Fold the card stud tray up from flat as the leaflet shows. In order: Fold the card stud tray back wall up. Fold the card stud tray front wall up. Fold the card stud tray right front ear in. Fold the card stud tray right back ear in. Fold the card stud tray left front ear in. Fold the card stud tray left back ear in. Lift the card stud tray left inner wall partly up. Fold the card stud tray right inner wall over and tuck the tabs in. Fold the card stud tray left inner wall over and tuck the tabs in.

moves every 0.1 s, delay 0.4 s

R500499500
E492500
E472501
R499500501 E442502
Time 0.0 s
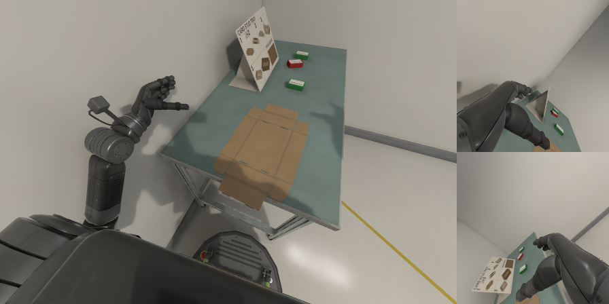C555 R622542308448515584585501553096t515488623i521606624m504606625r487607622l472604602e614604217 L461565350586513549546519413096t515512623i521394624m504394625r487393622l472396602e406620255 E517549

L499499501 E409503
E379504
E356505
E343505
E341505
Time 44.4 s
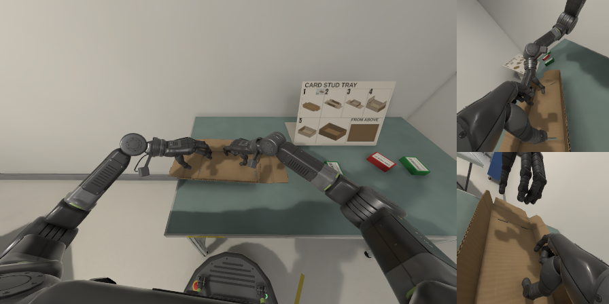C548 R506635358482598511418479554042t515508617i515585618m506544574r490540566l478539559e590596286 L470616339543589515415546475079t515500624i521406626m504406625r488405622l472406607e389602269 E506546

hold
R500514501
hold
Rt501497502
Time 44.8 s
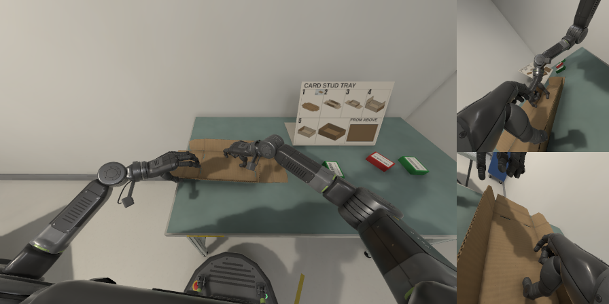C548 R506638359483598512419479554040t514510616i515585618m506544574r490540566l478539559e588597287 L462617329557578526429563468079t515500624i521406626m504406625r488405622l472406607e384605245 E506546

hold
hold
hold
Rt501497503 L501500503
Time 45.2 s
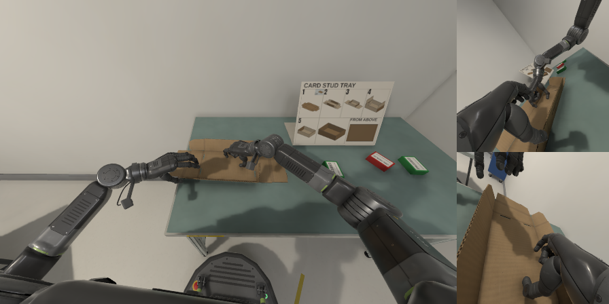C548 R506638359484598512418480554040t515510616i515585618m506544574r490540566l478539559e588597287 L462618329558578526429563468079t515500624i521406626m504406625r488405622l472406607e384606244 E506546

L501501504
hold
L501500502
hold
hold
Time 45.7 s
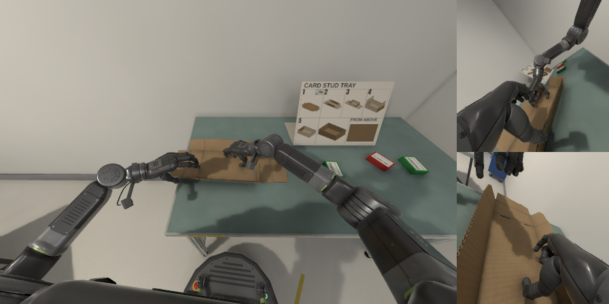C548 R506638359484598512418481554041t515509616i515585618m506544574r490540566l478539559e588597287 L462618329558578526429563468079t515500624i521406626m504406625r488405622l472406607e384606244 E506546

hold
Rt502499502 Lt500502500i499498500m500505499r500502500
Lt500505500i497494500m500527491r500517498l501506502
Lt500509500i496491499m501541474r501545480l504534500
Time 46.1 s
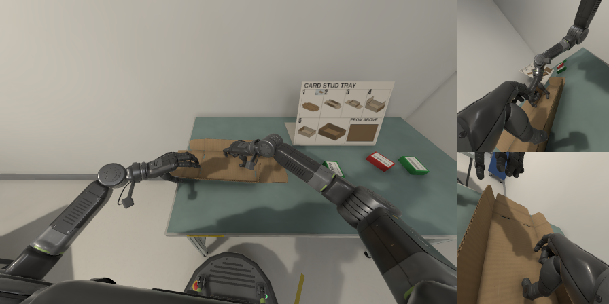C548 R505637359484598512418481554041t515508617i515585618m506544574r490540566l478539559e588597287 L462618330558578525429563468079t515500624i521406626m504406625r488405622l472406607e384606244 E506546

Lt500509499i495492498m502539461r502550456l507553479
R501515499 Lt500506499i497495498m502522462r502531451l505544454
Lm501508477r501509471l502517456
Ll500500476
Lm500500497r500500498l500499494
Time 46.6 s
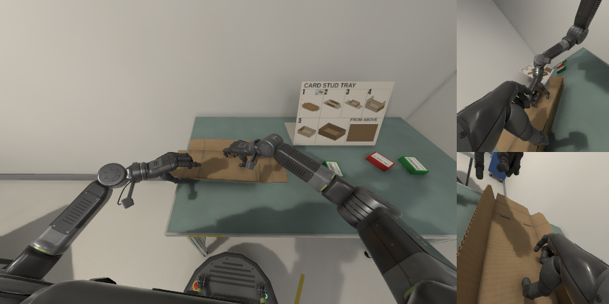C548 R505637359484598512418481554041t515508617i515585618m506544574r490540566l478539559e588597287 L462618329558578525429563468073t515508624i518398625m505443606r488441609l475431610e384606244 E506546

L501502502t500498501i500503501r500500496l500499497
R502515498 L501510501t500493501i500508500m500500499
R503515497 L501519501t500488501i500512500
Rt502499501 L501524501t500487501i500510496
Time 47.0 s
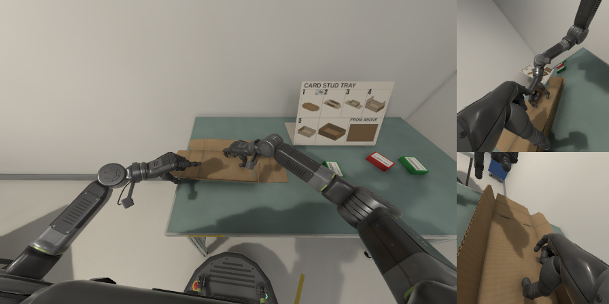C548 R505637359484598512418481554041t515508617i515585618m506544574r490540566l478539559e588597287 L462618329558578526429563468070t515512623i515397625m506456576r490460570l479461562e384606244 E506546

L500524502i499506496
L497521506t500495497i499504494
Rt502496502 L495516512t500497497
L495500524500500502500t500496493i500501497
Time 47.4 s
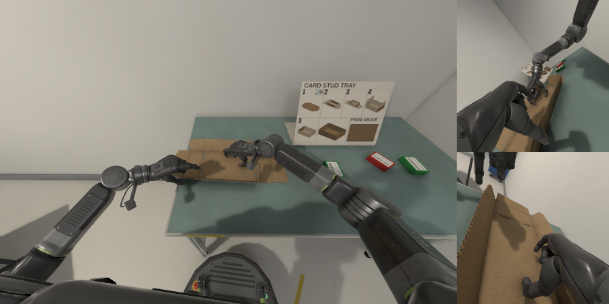C548 R506637359484598512418480554040t515510617i515585618m506544574r490540566l478539559e588597287 L462621329558578526429563468058t515505625i515407625m506456574r490460566l478461560e386608243 E506546

L500486535499500503500t501496499i501503500
L511479539498500505500t500491501i501509499m500500497r500499498l501500498
Rt503496502 L524481535497499505500t501500498i500499500m501500500r500499500l501500500
Rt503496502 L535486525498499505500t501501495m500500501
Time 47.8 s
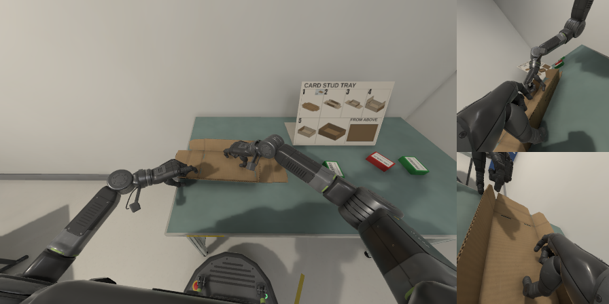C548 R506638359484598512418480554039t515511616i515585618m506544574r490540566l478539559e588597287 L461630332558578525429563468043t515494622i515415619m506456574r490460566l478461560e389611243 E506546

L541491516498500505500t498502494r500500501
L541498504t497500496
L538504495t497499498
L532510487t499498499
